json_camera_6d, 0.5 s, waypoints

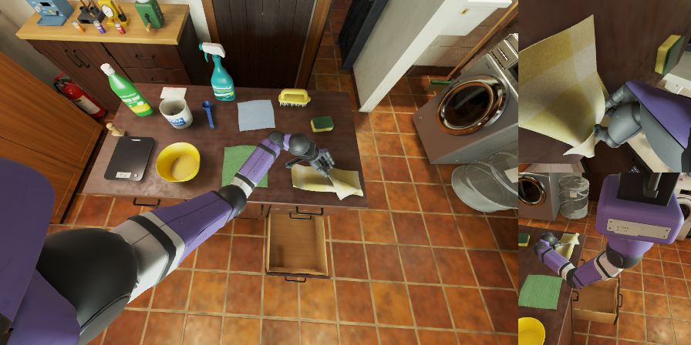R 284 -3 742, 64 72 26, 26 -53 81, 24, tips 15 28 122, 21 67 123, 4 67 123, -13 67 119, -27 69 108. Base. Camera 1308, 0 -36 -93
{"arm": {"position": [0.284, -0.003, 0.742], "rotation": [-0.721, 0.451, 0.527, 0.261, -0.527, 0.809], "gripper": 0.024, "thumb": [0.015, 0.028, 0.122], "index": [0.021, 0.067, 0.123], "middle": [0.004, 0.067, 0.123], "ring": [-0.013, 0.067, 0.119], "little": [-0.027, 0.069, 0.108]}, "base": [0.000, 0.000, 0.000]}

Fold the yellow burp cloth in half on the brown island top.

{"arm": {"position": [0.278, -0.026, 0.736], "rotation": [-0.721, 0.451, 0.527, 0.261, -0.527, 0.809], "gripper": 0.024, "thumb": [0.015, 0.028, 0.122], "index": [0.021, 0.067, 0.123], "middle": [0.004, 0.068, 0.123], "ring": [-0.013, 0.067, 0.119], "little": [-0.027, 0.070, 0.108]}, "base": [0.000, 0.000, 0.000]}
